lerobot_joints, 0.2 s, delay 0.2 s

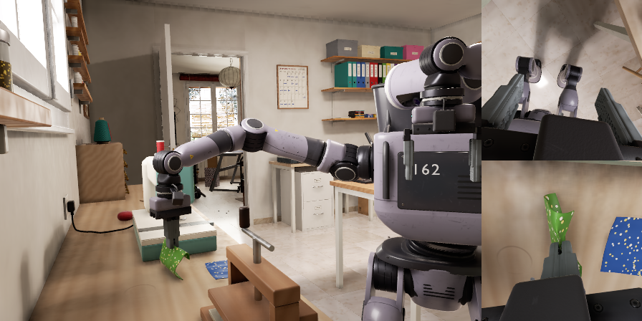R joints -40 117 11 59 -56 76 -82, 404 -643 842, -1 -1 -100, -85 52 0, 3. L joints 125 -1 -94 68 -56 98 -109, 402 -39 1032, 0 0 -100, 0 -100 0, 94. Torso joints 239. Camera 1129 -111 1120, -91 -41 -8, -41 91 -3
{"right_j1.pos": -39.9, "right_j2.pos": 116.7, "right_j3.pos": 11.3, "right_j4.pos": 59.2, "right_j5.pos": -56.0, "right_j6.pos": 75.8, "right_j7.pos": -81.6, "right_grip.pos": 3, "left_j1.pos": 124.9, "left_j2.pos": -1.4, "left_j3.pos": -93.9, "left_j4.pos": 68.3, "left_j5.pos": -55.7, "left_j6.pos": 98.3, "left_j7.pos": -108.8, "left_grip.pos": 100, "t1.pos": 238.8}

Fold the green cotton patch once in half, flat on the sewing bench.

{"right_j1.pos": -49.3, "right_j2.pos": 117.1, "right_j3.pos": 14.9, "right_j4.pos": 55.8, "right_j5.pos": -54.1, "right_j6.pos": 66.0, "right_j7.pos": -83.3, "right_grip.pos": 4, "left_j1.pos": 124.9, "left_j2.pos": -1.4, "left_j3.pos": -93.9, "left_j4.pos": 68.3, "left_j5.pos": -55.7, "left_j6.pos": 98.3, "left_j7.pos": -108.8, "left_grip.pos": 100, "t1.pos": 238.8}
